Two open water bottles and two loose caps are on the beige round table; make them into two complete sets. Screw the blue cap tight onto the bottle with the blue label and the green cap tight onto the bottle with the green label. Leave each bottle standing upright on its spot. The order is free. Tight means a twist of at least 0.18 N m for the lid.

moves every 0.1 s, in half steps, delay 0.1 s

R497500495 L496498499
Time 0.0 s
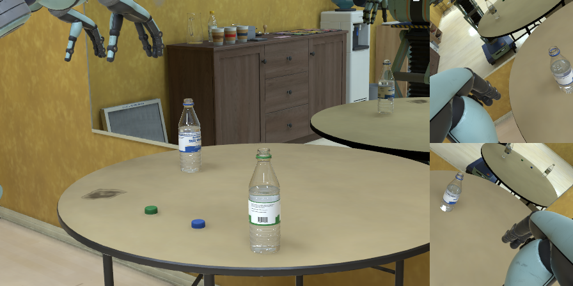C513 R452542650500600501568499573096t515488623i521606624m504606625r487607622e405513554 L407553746500600500432500427096t515512623i521394624m504394625r487393622e322518775

R497504495 L499504498
R499518496e533528518 L499518498e504528499
R499536496e533548518 L499536498e504546499
R499550496e533560518 L497550497e504560501
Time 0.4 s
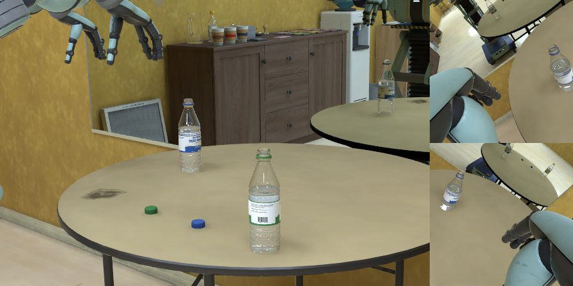C513 R452545650500600501568500573096t515488623i521606624m504606625r487607622e404513553 L407556746500600499432500427096t515512623i521394624m504394625r487393622e322519775

R499552498e531554516 L499552498e504560501
R499544498e531548518 L499544498e504552501
R497540495e531550518 L497538497e502548499
R497534495e533556518 L497532497e502546499
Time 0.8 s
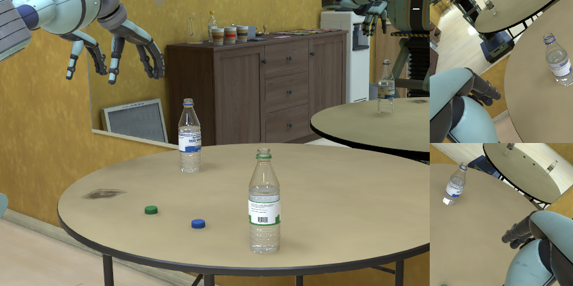C513 R452556650500600501568500573096t515488623i521606624m504606625r487607622e404523553 L407566746500600499432499427096t515512623i521394624m504394625r487393622e322530775

R497524495e535552519 L497524497e502540499
L499508498
hold
hold
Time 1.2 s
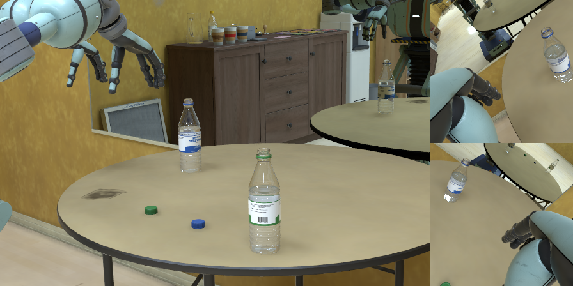C513 R452560650500600501568500573096t515488623i521606624m504606625r487607622e405531554 L407570746500600499432499427096t515512623i521394624m504394625r487393622e322536775

R497502495
hold
hold
Li501500500r500505501
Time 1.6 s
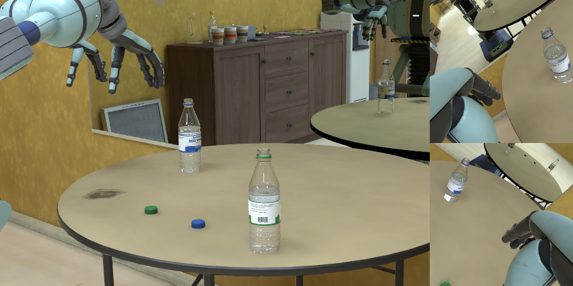C513 R452560650500600501568500573096t515488623i521606624m504606625r487607622e405530554 L407570746500600499432499427096t515512623i521394624m504394625r487393622e322535775

Lm501500500r500528499
Li502500500m502500500r501560478
Lr502558452
Lr505533448
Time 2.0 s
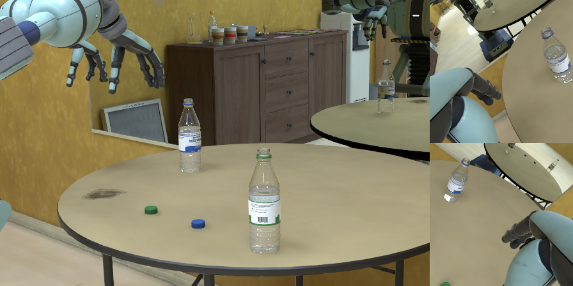C513 R452560650500600501568500573096t515488623i521606624m504606625r487607622e405530554 L407570746500600499432499427096t515512623i523395624m505394625r486442611e322535775

Lr502508471
Lr500501491
Lr500500496
hold
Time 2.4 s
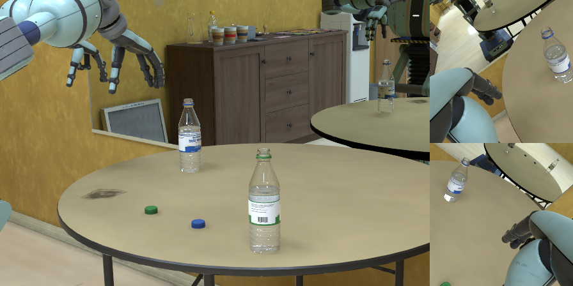C513 R452560650500600501568500573096t515488623i521606624m504606625r487607622e405530554 L407570746500600499432499427096t515512623i523394624m506394625r490461569e322535775

R498500500500498500500
R499504506499494498500
R501508513495488497500
R504512519493482496500e559514537
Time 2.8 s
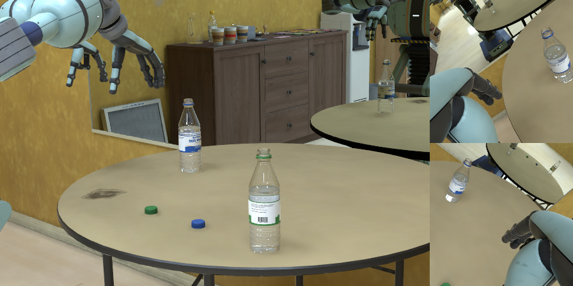C513 R452560651501600500566500575096t515488623i521606624m504606625r487607622e406530554 L407570746500600499432499427096t515512623i523394624m506394625r490460566e322535775

R505516524493476496500e564520542
R503522530491472496500e569528546
R502528533491468496500e576540553
R504534536491466496500e578554558
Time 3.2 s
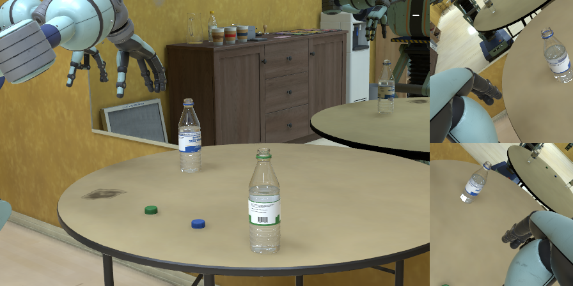C513 R454564657504600493552504585096t515488623i521606624m504606625r487607622e413532559 L407570746500600499432499427096t515512623i523394624m506394625r490460566e322535775

R504538536493464496500e575566557
R504546536495462497500e570576558
R503552532498462500500
R504558528500464500500
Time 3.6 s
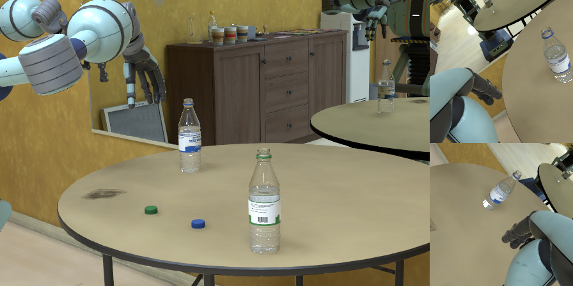C513 R455573666508599490528508596096t515488623i521606624m504606625r487607622e423538567 L407570746500600499432499427096t515512623i523394624m506394625r490460566e322535775

R504564519500466502500e546598548
R495608513494468509500e542670564
R504572509505472503500e528686562
R508576500509476504500e508684553
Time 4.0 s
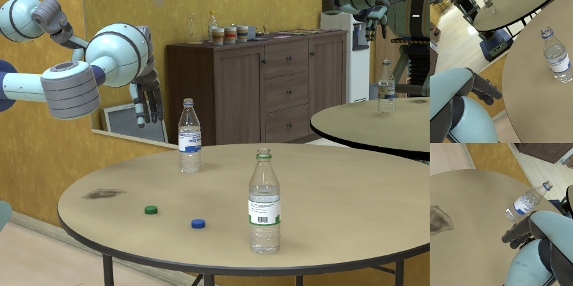C513 R456586672508599490505510599096t515488623i521606624m504606625r487607622e430551573 L407570746500600499432499427096t515512623i523394624m506394625r490460566e322536775

R508586485511478507500e487652536
R502582484507482506500e482598524
R498574481505486505500e479576518
R497572477503490505500e476568515
